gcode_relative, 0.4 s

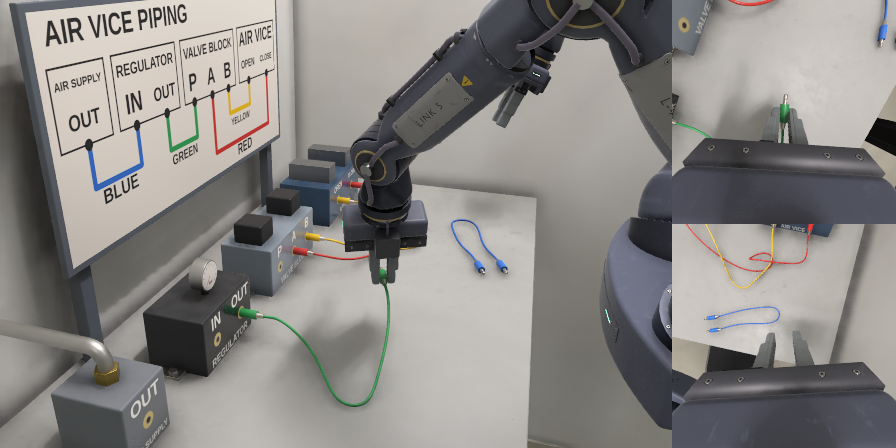R 374 -393 219, 37 12 -92, 30 -95 0, 24. L 492 90 90, 6 -33 -94, -93 -36 6, 12. Base. Camera 315 859 515, 28 -87 -40, -95 -31 1

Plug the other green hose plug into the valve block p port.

T1 G91 G1 X0.1 Y-0.3 Z-0.2
T2 G91 G1 X44.8 Y-27.7 Z-5.0 A-0.5 B1.5 C31.7 S0.0
